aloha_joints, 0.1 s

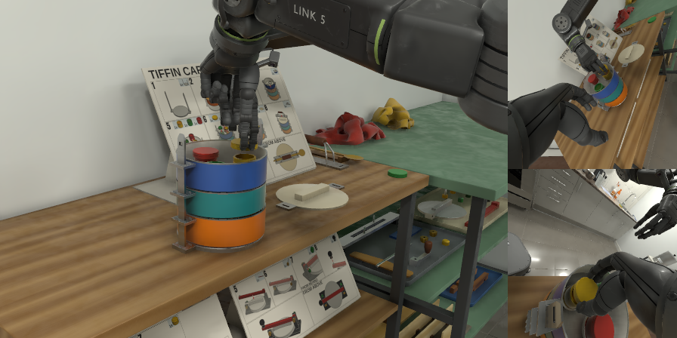R joints 80 10 -87 51 118 -75 -76, 566 17 172, -2 0 -100, -35 94 1, 40, tips 12 7 105, 20 59 105, 5 60 105, -9 36 47, -18 35 43. L joints 66 59 -57 98 96 -70 -28, 531 233 254, 0 0 -100, -48 88 0, 46, tips 13 -10 105, 20 -69 105, 6 -69 105, -8 -34 56, -18 -33 50. Torso joints 790. Base. Camera 366 941 414, 19 -94 -29, -98 -21 3
[1.155, 1.025, -1.001, 1.711, 1.674, -1.227, -0.485, 0.57, 0.013, -0.010, 0.105, 0.020, -0.069, 0.105, 0.006, -0.069, 0.105, -0.008, -0.034, 0.056, -0.018, -0.033, 0.050, 1.400, 0.179, -1.515, 0.883, 2.064, -1.307, -1.335, 0.49, 0.012, 0.007, 0.105, 0.020, 0.059, 0.105, 0.005, 0.060, 0.105, -0.009, 0.036, 0.047, -0.018, 0.035, 0.043, 0.790, 0.000, 0.000, 0.000]

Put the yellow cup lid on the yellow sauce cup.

[1.152, 1.025, -1.001, 1.710, 1.673, -1.224, -0.487, 0.57, 0.013, -0.010, 0.105, 0.020, -0.069, 0.105, 0.006, -0.069, 0.105, -0.008, -0.034, 0.056, -0.017, -0.033, 0.050, 1.396, 0.174, -1.543, 0.875, 2.080, -1.285, -1.351, 0.31, 0.013, 0.031, 0.101, 0.019, 0.049, 0.103, 0.006, 0.049, 0.102, -0.009, 0.035, 0.047, -0.018, 0.035, 0.043, 0.791, 0.000, 0.000, 0.000]
